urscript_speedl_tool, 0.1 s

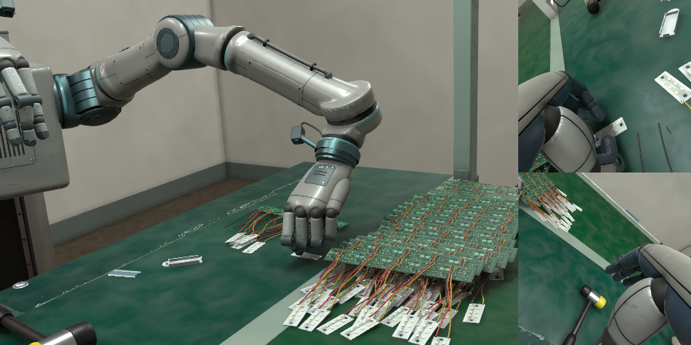R -302 100 690, 0 100 0, 77 0 -64, 93, tips 15 -10 122, 21 103 119, 4 105 123, -13 105 119, -28 101 98. L 43 327 792, -6 100 4, 56 0 83, 5, tips 17 -30 105, 18 -65 105, 7 -36 87, -8 -31 78, -18 -32 70. Camera 331, -2 25 97, 100 8 0

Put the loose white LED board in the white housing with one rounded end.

speedl(in_tool([0.000, 0.000, 0.000, 0.00, 0.00, 0.00]), a=5) # right
rq_move(0) # right
set_thumb([0.000, 0.000, 0.000]) # right
set_index([0.000, 0.000, 0.000]) # right
set_middle([0.000, 0.000, 0.000]) # right
set_ring([0.000, 0.000, 0.000]) # right
set_little([0.000, 0.000, 0.000]) # right
speedl(in_tool([0.000, 0.001, 0.000, 0.00, 0.00, 0.00]), a=5) # left
rq_move(238) # left
set_thumb([0.000, 0.000, 0.000]) # left
set_index([0.000, 0.000, 0.000]) # left
set_middle([0.000, 0.000, 0.000]) # left
set_ring([0.000, 0.000, 0.000]) # left
set_little([0.000, 0.000, 0.000]) # left
